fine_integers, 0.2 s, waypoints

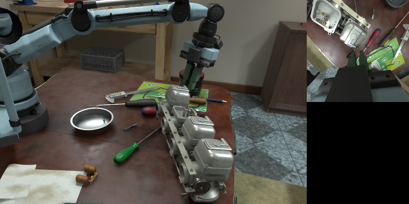R 465 -241 134, -24 6 -97, -39 91 15, 13. Camera 26 -741 424, 47 74 -48, 85 -52 3
46534,-24144,13405,6035,-28534,-1522,1344

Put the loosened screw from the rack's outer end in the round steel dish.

45719,-24278,12234,6099,-28515,-1513,1344
